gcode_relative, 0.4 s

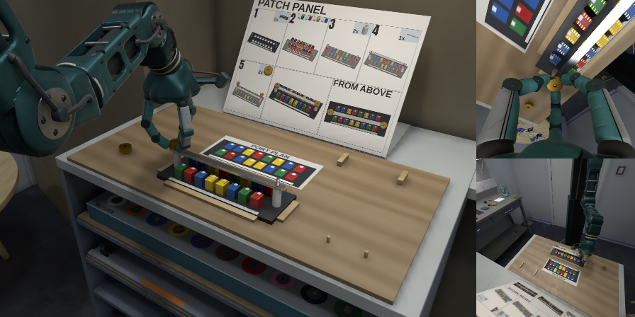R 530 -96 75, 0 0 -100, -93 36 0, 21, tips 0 -20 151, 16 9 152, -16 9 151. Base. Camera -178 -289 464, 86 9 -51, 10 -99 0

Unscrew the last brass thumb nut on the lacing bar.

G91 G1 X-0.2 Y0.9 Z2.5 A0.2 B0.1 C-39.6 S26.9
M100 (thumb) 0.0 -5.1 -0.4
M100 (index) 4.6 2.9 -0.5
M100 (middle) -3.5 2.9 0.0
